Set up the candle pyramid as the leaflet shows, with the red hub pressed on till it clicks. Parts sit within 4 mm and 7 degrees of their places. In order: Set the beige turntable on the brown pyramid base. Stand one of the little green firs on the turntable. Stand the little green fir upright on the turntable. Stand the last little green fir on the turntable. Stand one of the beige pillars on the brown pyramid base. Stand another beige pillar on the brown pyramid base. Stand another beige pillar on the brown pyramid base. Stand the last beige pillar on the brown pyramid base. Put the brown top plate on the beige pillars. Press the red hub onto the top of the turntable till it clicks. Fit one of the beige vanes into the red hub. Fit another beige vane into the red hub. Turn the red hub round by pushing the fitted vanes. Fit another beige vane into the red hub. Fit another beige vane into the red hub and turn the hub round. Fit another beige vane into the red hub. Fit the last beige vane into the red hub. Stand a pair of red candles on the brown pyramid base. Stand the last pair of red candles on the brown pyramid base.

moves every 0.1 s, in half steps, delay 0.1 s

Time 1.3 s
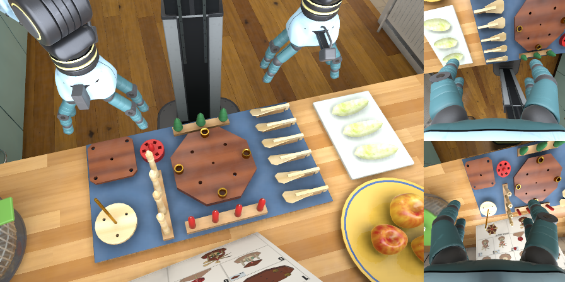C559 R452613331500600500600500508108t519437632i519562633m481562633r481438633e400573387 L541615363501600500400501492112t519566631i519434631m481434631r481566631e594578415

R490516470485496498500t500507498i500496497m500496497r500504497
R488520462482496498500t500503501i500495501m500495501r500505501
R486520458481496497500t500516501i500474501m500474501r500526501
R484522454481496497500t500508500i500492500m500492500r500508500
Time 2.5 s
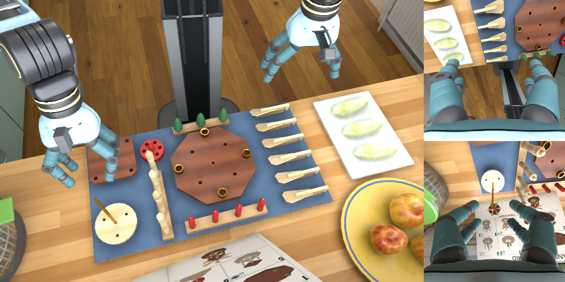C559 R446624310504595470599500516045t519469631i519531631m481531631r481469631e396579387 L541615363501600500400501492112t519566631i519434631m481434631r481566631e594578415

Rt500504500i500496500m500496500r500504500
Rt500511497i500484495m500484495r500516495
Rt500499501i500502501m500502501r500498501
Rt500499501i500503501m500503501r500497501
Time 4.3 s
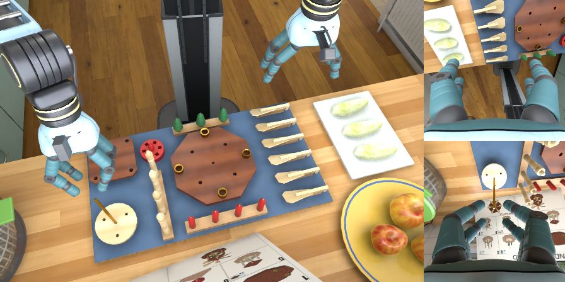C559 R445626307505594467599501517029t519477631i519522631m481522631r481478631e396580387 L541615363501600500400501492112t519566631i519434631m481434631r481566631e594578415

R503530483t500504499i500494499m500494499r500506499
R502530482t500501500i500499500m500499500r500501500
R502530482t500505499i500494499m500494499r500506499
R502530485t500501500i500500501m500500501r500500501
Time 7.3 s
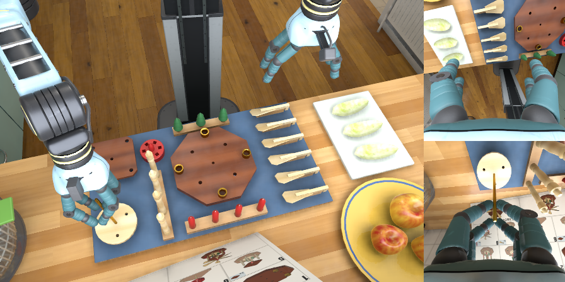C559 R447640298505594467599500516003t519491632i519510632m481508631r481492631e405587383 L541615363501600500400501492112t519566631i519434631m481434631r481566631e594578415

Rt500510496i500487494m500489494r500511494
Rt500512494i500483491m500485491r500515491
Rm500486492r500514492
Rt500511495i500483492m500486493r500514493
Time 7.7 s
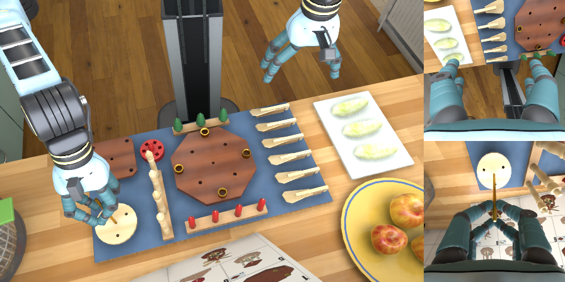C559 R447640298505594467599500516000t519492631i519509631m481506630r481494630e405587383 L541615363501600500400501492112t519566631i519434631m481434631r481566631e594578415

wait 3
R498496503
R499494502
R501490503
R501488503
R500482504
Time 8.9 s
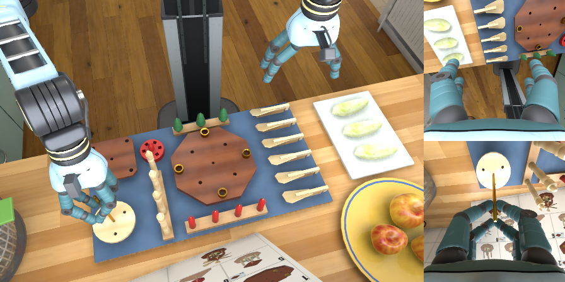C559 R447636298505594467599500516000t519492631i519509631m481506630r481494630e405585383 L541615363501600500400501492112t519566631i519434631m481434631r481566631e594578415

R497470519
R496468528
R495468537
R496468547500498500500
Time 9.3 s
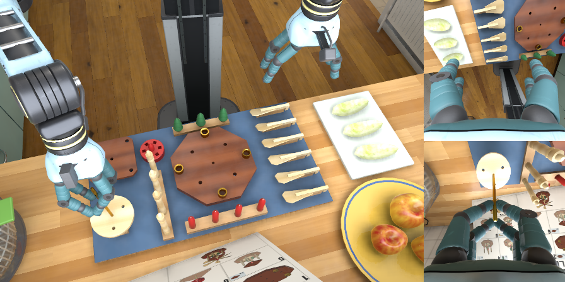C559 R447631300505594467599501516000t519492631i519509631m481506630r481494630e402583384 L541615363501600500400501492112t519566631i519434631m481434631r481566631e594578415

R495472556
R498474563500496500500
R502480568503494499500
R506486570503492499500
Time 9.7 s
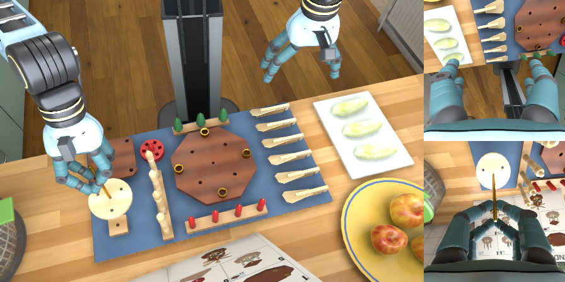C559 R446626309505594466599501517000t519492631i519509631m481506630r481494630e394581387 L541615363501600500400501492112t519566631i519434631m481434631r481566631e594578415

R506490573503492499500e465490523
R507492575502490501500t500510496i500482491
R508494578502490501500
R509494576503490499500 L499498502
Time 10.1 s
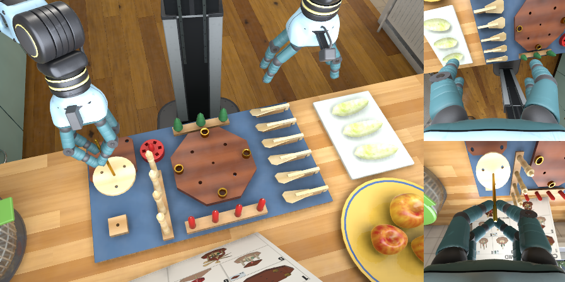C559 R447624321507594466598501521000t519492631i519509631m481506630r481494630e387579392 L541615363501600500400501492112t519566631i519434631m481434631r481566631e594578415

R513496574503490499500
R520498569503490499500
R531498564502488501500
R540498561500488500500
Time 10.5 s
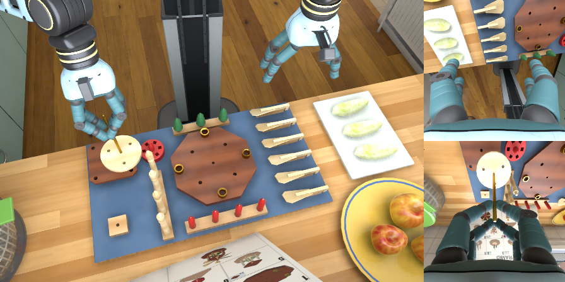C559 R450624334509594467596501527000t519492631i519509631m481506630r481494630e382579396 L540615363501600500400501492112t519566631i519434631m481434631r481566631e594578415

R548498556501488498500
R554498546501488498500
R559500537503490499500
R563500528502490501500
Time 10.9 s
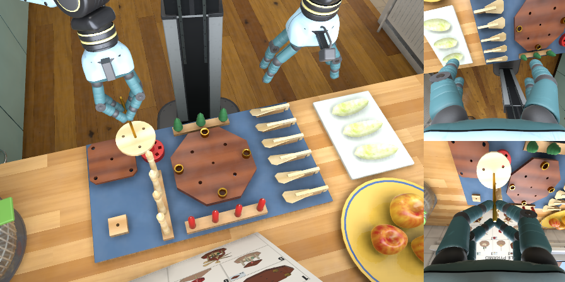C559 R458623343511594468594501534000t519492631i519509631m481506630r481494630e382578395 L540615363501600500400501492112t519566631i519434631m481434631r481566631e594578415

R564500519500490500500
R563500509500490500500e545490474
R561502501501492498500
R559504492501492498500
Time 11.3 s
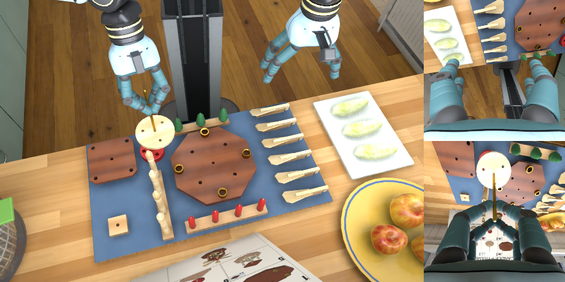C559 R469624347512594469592501539000t519492631i519509631m481506630r481494630e390577391 L541615362501600500400501492112t519566631i519434631m481434631r481566631e594578415

R558506487
R558506482498494499500
R559504481498494499500
R559504481498492499500
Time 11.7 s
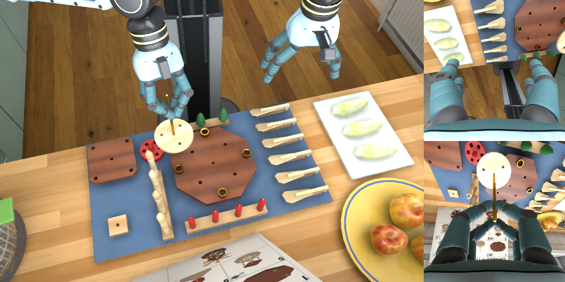C559 R479625344514594470590500543000t519492631i519509631m481506630r481494630e399577386 L541615363501600500400501492112t519566631i519434631m481434631r481566631e594578415

R558506480
R552506481498494499500
R549508481
R543508484498496499500
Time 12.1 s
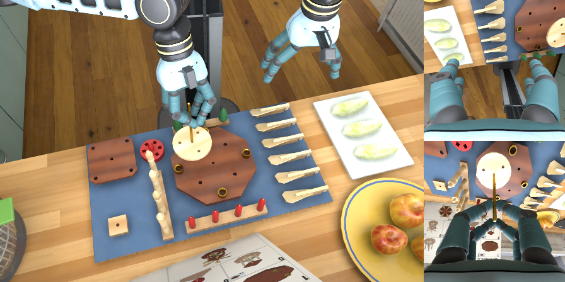C559 R490626340515594471589500546000t519492631i519509631m481506630r481494630e409577383 L541615363501600500400501492112t519566631i519434631m481434631r481566631e594578415

R536510487498496499500
R527512491
R520514494
R516514493
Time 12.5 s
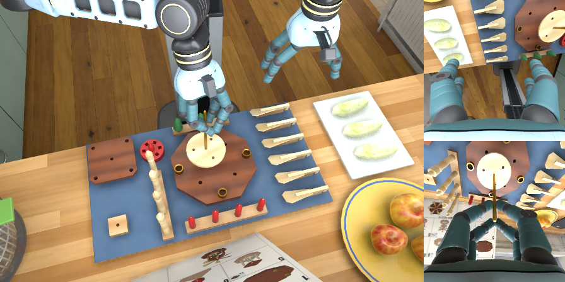C559 R497628337516594471587501549000t519492631i519509631m481506630r481494630e416578381 L541615363501600500400501492112t519566631i519434631m481434631r481566631e594578415

R512514496
R509514496
R506512499
R504506500
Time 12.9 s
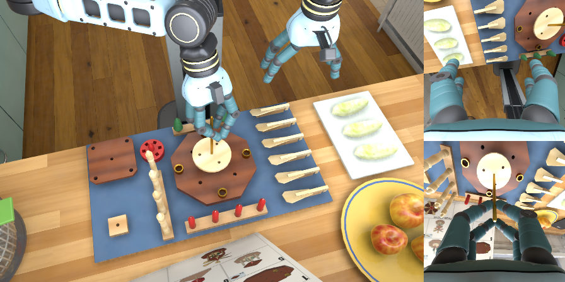C559 R500631336516594470587501549000t519492631i519509631m481506630r481494630e419580381 L541615363501600500400501492112t519566631i519434631m481434631r481566631e594578415

R503502499
hold
hold
hold
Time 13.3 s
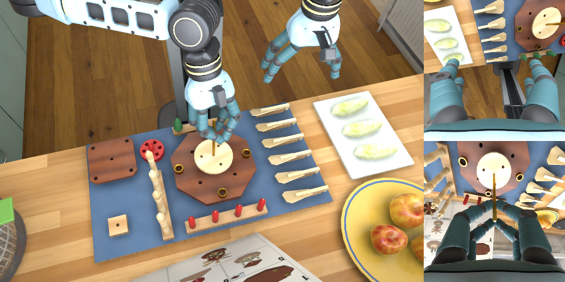C559 R501632335516594470587500549000t519492631i519509631m481506630r481494630e420580381 L541615363501600500400501492112t519566631i519434631m481434631r481566631e594578415

hold
hold
R496498502
hold
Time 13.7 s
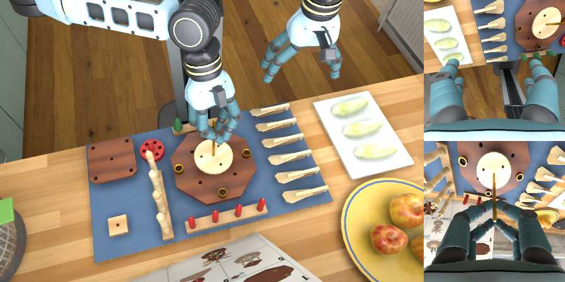C559 R501632335516594470587500549000t519492631i519509631m481506630r481494630e420580381 L541615363501600500400501492112t519566631i519434631m481434631r481566631e594578415

hold
hold
R496500502
R495502504
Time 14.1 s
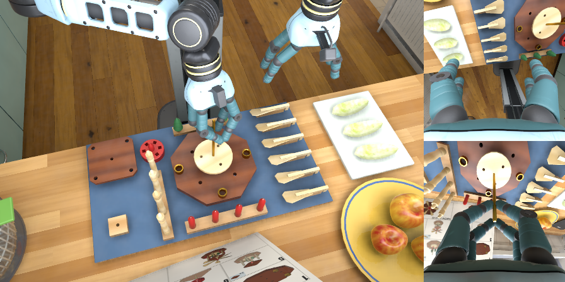C559 R501632335516594470587500549000t519492631i519509631m481506630r481494630e420580381 L541615363501600500400501492112t519566631i519434631m481434631r481566631e594578415

R495504504
R496506502
R496506502
R496506502
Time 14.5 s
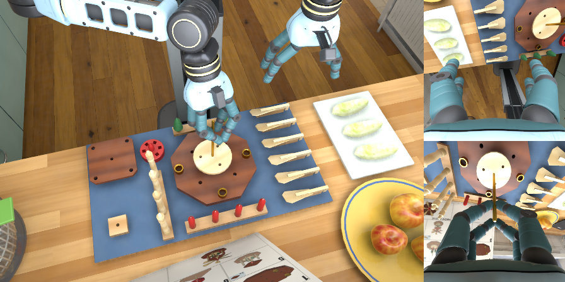C559 R500633336516594470587500549000t519492631i519509631m481506630r481494630e420581381 L541615363501600500400501492112t519566631i519434631m481434631r481566631e594578415

R496506502
hold
R496504502
R498504503
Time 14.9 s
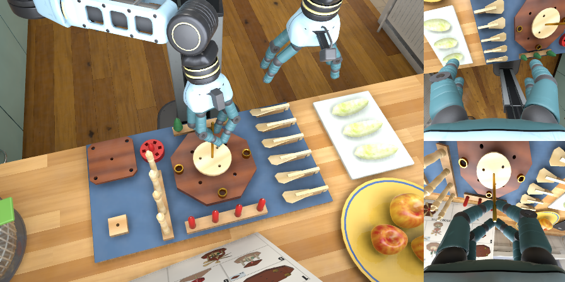C559 R500634335516594470587500549000t519492631i519509631m481506630r481494630e419581381 L541615363501600500400501492112t519566631i519434631m481434631r481566631e594578415

R499506502
R499506502
R498498503
hold
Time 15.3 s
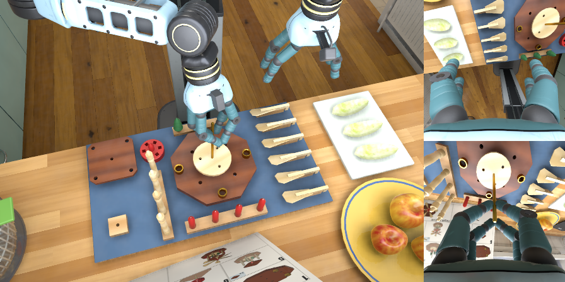C559 R500635335516594470587500549000t519492631i519509631m481506630r481494630e419582381 L541615363501600500400501492112t519566631i519434631m481434631r481566631e594578415

R497498501
hold
hold
hold
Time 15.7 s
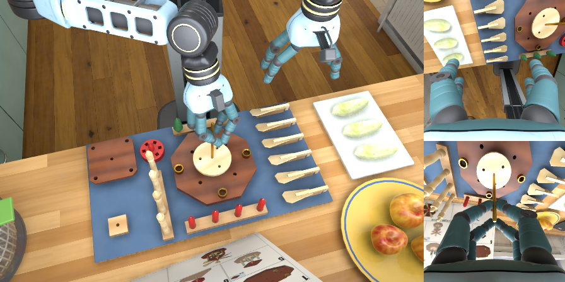C559 R500634335516594470587500549000t519492631i519509631m481506630r481494630e419582381 L541615363501600500400501492112t519566631i519434631m481434631r481566631e594578415

hold
hold
R499496502
R499494502
R501492503
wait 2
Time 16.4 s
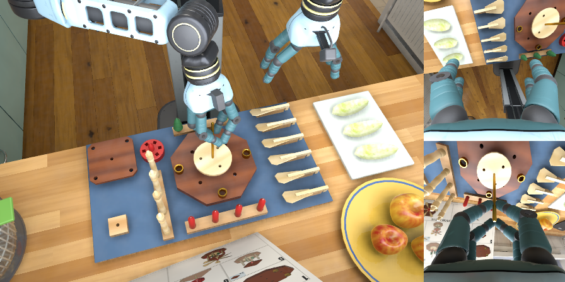C559 R500634335516594470587500549000t519492631i519509631m481506630r481494630e420581381 L541615363501600500400501492112t519566631i519434631m481434631r481566631e594578415

R500500504
R499504502
R499506502
hold
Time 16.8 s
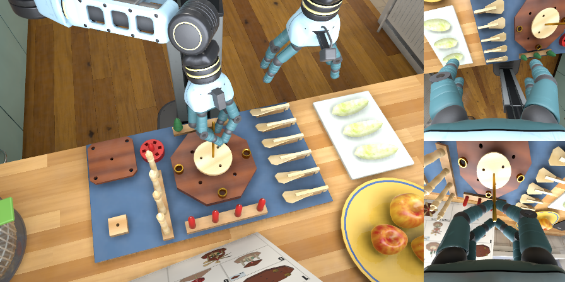C559 R501634335516594470587500549000t519492631i519509631m481506630r481494630e420581381 L541615363501600500400501492112t519566631i519434631m481434631r481566631e594578415

R498504503
R498504503
R498504503
R496504502
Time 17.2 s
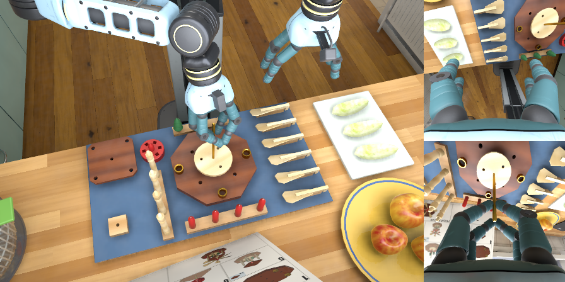C559 R501635335516594470587500549000t519492631i519509631m481506630r481494630e420582381 L541615363501600500400501492112t519566631i519434631m481434631r481566631e594578415

R496504502
R496504502
R498504503
R498504503
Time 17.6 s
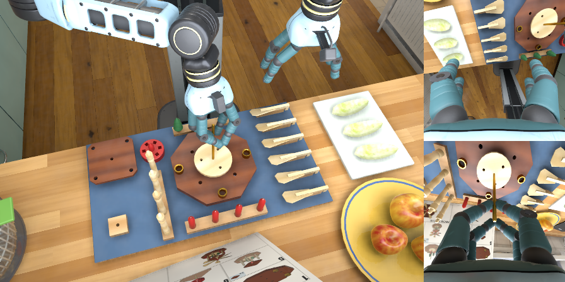C559 R501636335516594470587500549000t519492631i519509631m481506630r481494630e420582380 L541615363501600500400501492112t519566631i519434631m481434631r481566631e594578415

R499504502
R499504502
R499504502
R496504502
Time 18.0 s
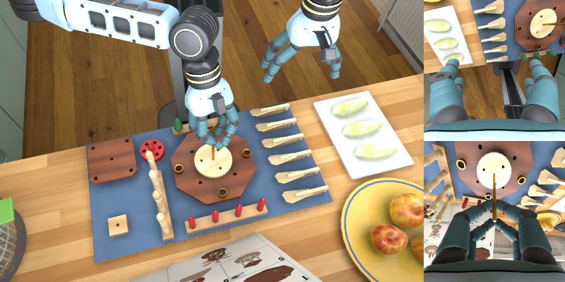C559 R501637335516594470587500549000t519492631i519509631m481506630r481494630e420583380 L541615363501600500400501492112t519566631i519434631m481434631r481566631e594578415

R498504503
R498506503
R498508503
R497498501
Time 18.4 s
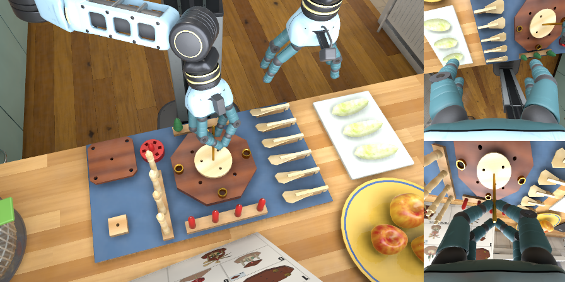C559 R501638336516594470587500549000t519492631i519508631m481506630r481494630e420583380 L541615363501600500400501492112t519566631i519434631m481434631r481566631e594578415

hold
hold
hold
hold
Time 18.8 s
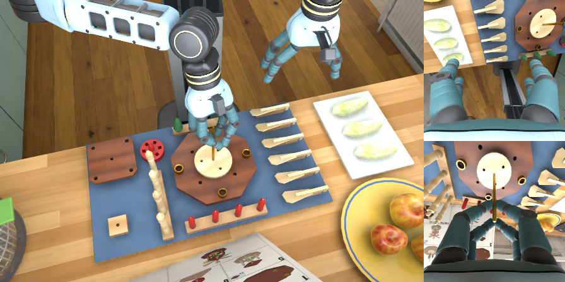C559 R501638335516594470587500549000t518492631i519508631m481506630r481494630e420583380 L541615362501600500400501492112t519566631i519434631m481434631r481566631e594578415

hold
R498500503t500505498i500491496m500493497r500507497
Rt500501500i500499500m500500501r500499500
Rt500498500i500502500m500502500r500498500
Rt500496500i500504500m500504500r500496500
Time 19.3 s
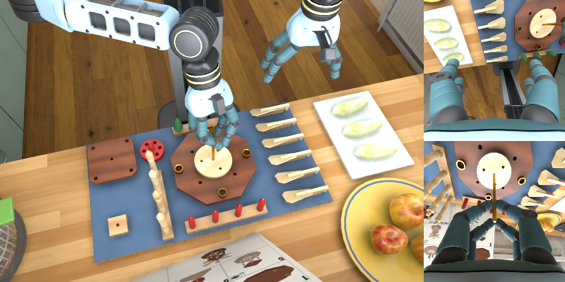C559 R501638335516594470587500549002t518491631i519510631m481507631r481493631e420583380 L541615363501600500400501492112t519566631i519434631m481434631r481566631e594578415

Rt500489500i500510500m500511500r500490500
Rt500483499i500516499m500516500r500485500
Rt500488500i500512500
Rt500494500i500507500r500491500
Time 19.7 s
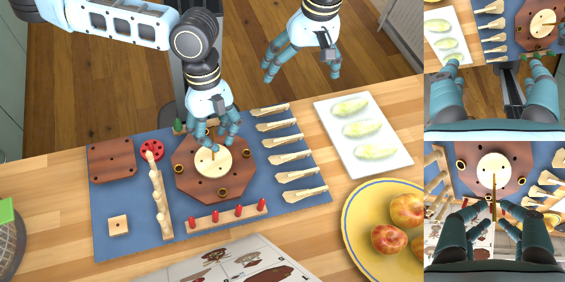C559 R501638335516594470587500549025t518478631i519520631m481517631r481483631e420583380 L541615363501600500400501492112t519566631i519434631m481434631r481566631e594578415

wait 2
Rr500499500
hold
R498494503
R497490505
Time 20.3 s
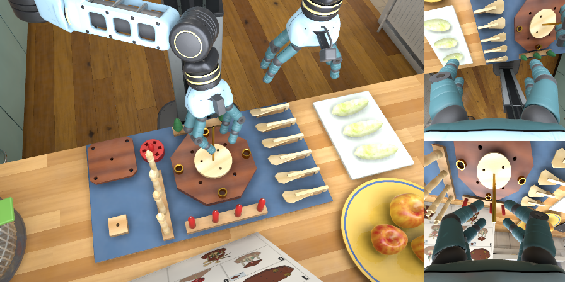C559 R501638335516594470587500549032t519476631i519524631m481524631r481477631e420583380 L541615363501600500400501492112t519566631i519434631m481434631r481566631e594578415

R495480508
R493468512
R490456515
R489450517
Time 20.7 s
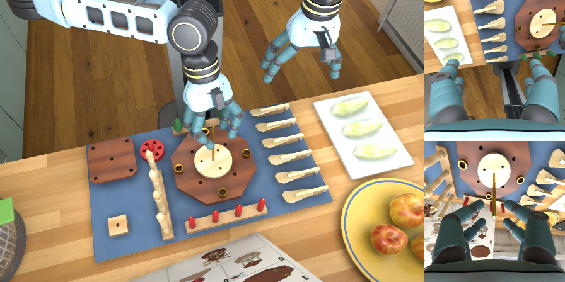C559 R500634337516594470587501549032t519476631i519524631m481524631r481477631e419582381 L541615363501600500400501492112t519566631i519434631m481434631r481566631e594578415

R488448516
R489452514
R490458512
R491468511
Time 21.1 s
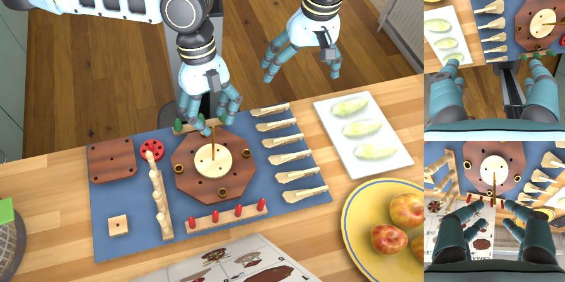C559 R498625339516594470587500549032t518476631i519524631m481524631r481477631e417578381 L541615363501600500400501492112t519566631i519434631m481434631r481566631e594578415

R495480508
hold
hold
hold
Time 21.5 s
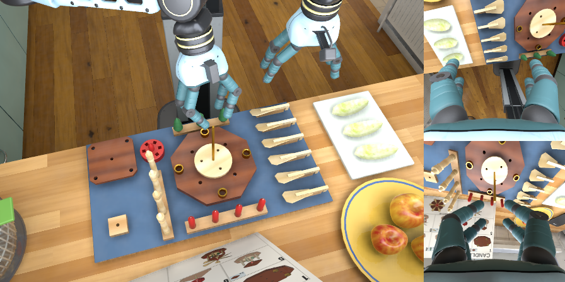C559 R498622340516594470587500549032t518476631i519524631m481524631r481477631e416576382 L541615363501600500400501492112t519566631i519434631m481434631r481566631e594578415

R493498507500496500500
R487500513500492500500
R478502524502486501500
R470506533502480501500
R460508541503472502500
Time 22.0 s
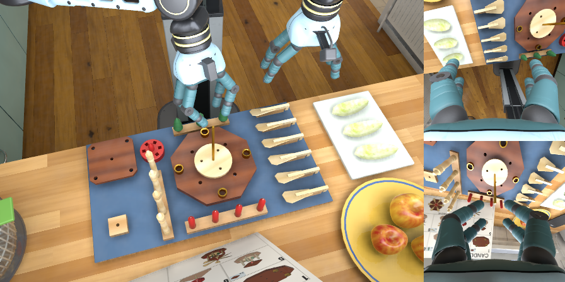C559 R496622342517594471585501552032t518476631i519524631m481524631r481477631e414576382 L541615363501600500400501492112t519566631i519434631m481434631r481566631e594578415

R453510548503464502500
R448516552503460502500
R450522554503458502500m500501500r500499500
R453530548502460504500
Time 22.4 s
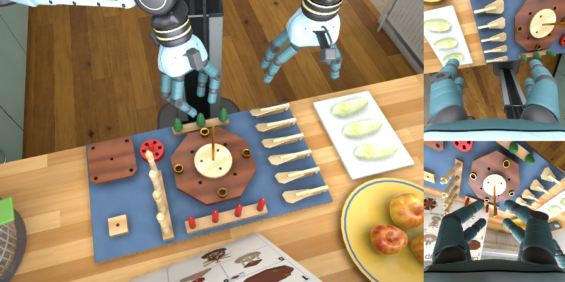C559 R489624349521595476573501568032t518476631i519524631m481524631r481476631e403578384 L541615363501600500400501492112t519566631i519434631m481434631r481566631e594578415

R458538544502462504500t500499500i500501500
R463550536504466505500m500501500r500499500
R466558531504468505500i500502500m500501500r500499500
R470566526502468504500i500501500
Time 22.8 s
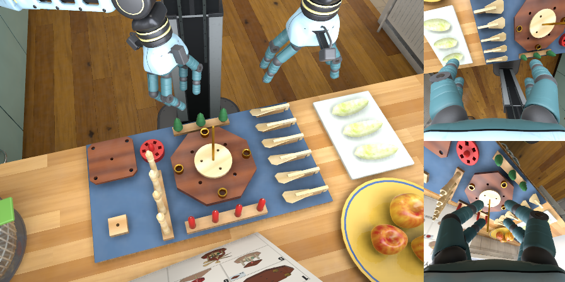C559 R482630357524595482556501583033t519475631i519525631m481524631r481476631e394583387 L541615363501600500400501492112t519566631i519434631m481434631r481566631e594578415

R469570523502468504500t500499500i500501500m500502500r500498500
R470570521502470504500i500501500
R469568523502470504500t500499500e477524514
R473566523501472503500t500499500i500501500
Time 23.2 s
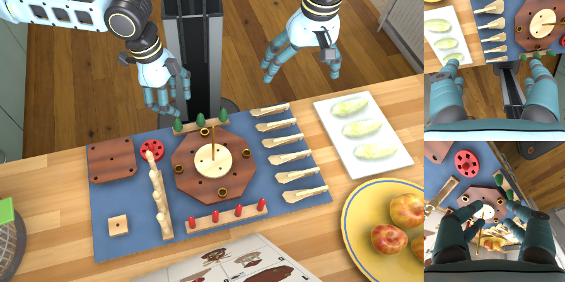C559 R476642361525596488539501592035t518474631i519526631m481526631r481474631e389588390 L541615363501600500400501492112t519566631i519434631m481434631r481566631e594578415

R475562522501474503500
R481556519502478501500
R484548514502484501500i500501500r500499500
R492540509502490501500
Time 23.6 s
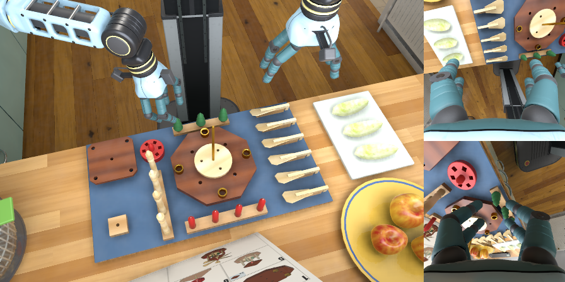C559 R472654365525597493523501597037t519473631i519526631m481526631r481474631e385592392 L541615363501600500400501492112t519566631i519434631m481434631r481566631e594578415

R495534508
R497530505499498502500
R498528503
R498526503
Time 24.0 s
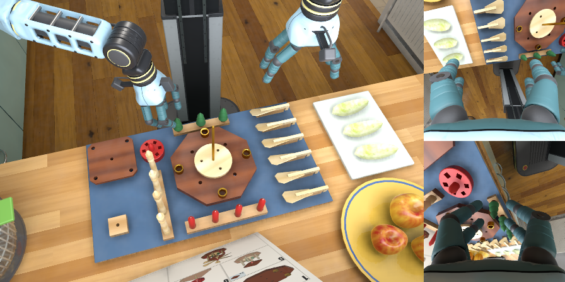C559 R471661366525597495519500598038t519473631i519527631m481527631r481473631e385595393 L541615363501600500400501492112t519566631i519434631m481434631r481566631e594578415

R501524503
R500520504
R500518504
R499512502
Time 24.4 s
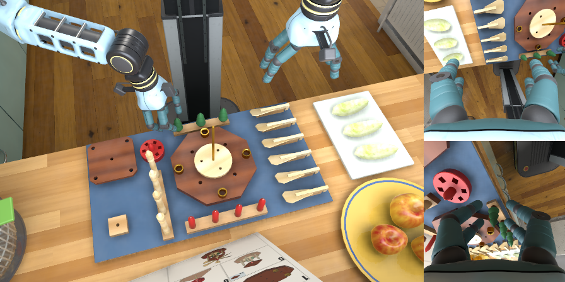C559 R471665366525597495519501598038t519473631i519527631m481527631r481473631e385597392 L541615363501600500400501492112t519566631i519434631m481434631r481566631e594578415

R499508502
hold
hold
hold
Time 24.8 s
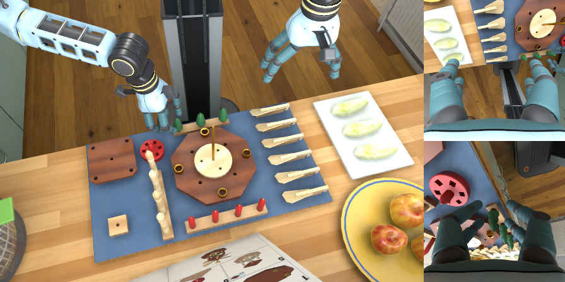C559 R470667366524597495519501598038t519473631i519527631m481527631r481473631e385598393 L541615363501600500400501492112t519566631i519434631m481434631r481566631e594578415

hold
hold
R502500501
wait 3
R502500501t500501500i500499500
R503500499t500504499i500494499m500495499r500505499
Rt500505500i500495500m500496500r500504500
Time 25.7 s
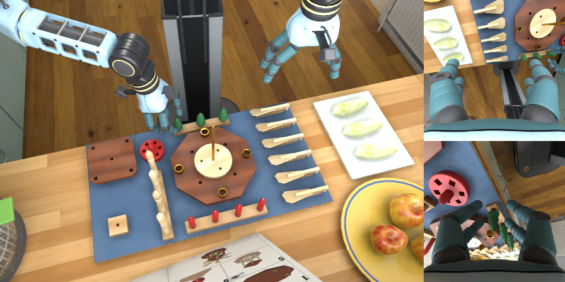C559 R471667366525597495519501598037t519473631i519527631m481527631r481473631e386598392 L541615363501600500400501492112t519566631i519434631m481434631r481566631e594578415

R501500498t500505500i500495500m500496500r500504500
Rm500497500r500504500
Rt500503499i500495498m500495499r500505499
Rt500505500i500495500m500496501r500503501
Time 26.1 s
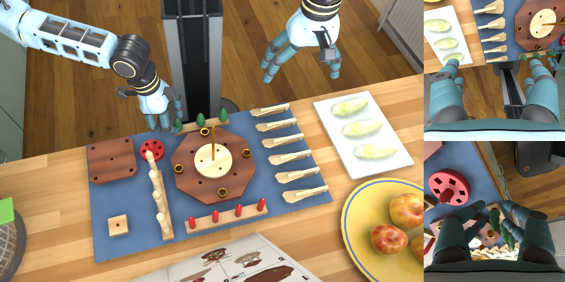C559 R471667366525597495519501598027t519479631i519522631m481522631r481477631e386598392 L541615363501600500400501492112t519566631i519434631m481434631r481566631e594578415

Ri500495500m500496501r500504501
Rt500504501m500497501r500503501
Rt500505500i500496500m500495500r500505500
Rt500505500i500496500m500494500r500505500
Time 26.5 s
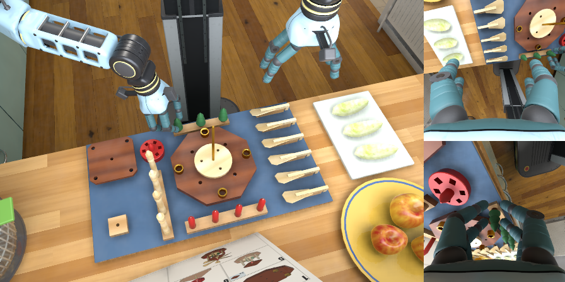C559 R471667366525597495519501598017t518483631i519517631m481518631r481481631e386598392 L541615363501600500400501492112t519566631i519434631m481434631r481566631e594578415

Rt500506500i500495500r500505500
Rt500505500i500496500m500499500r500501500
Rt500505500i500496500
Rt500506500i500496500m500500499r500500499
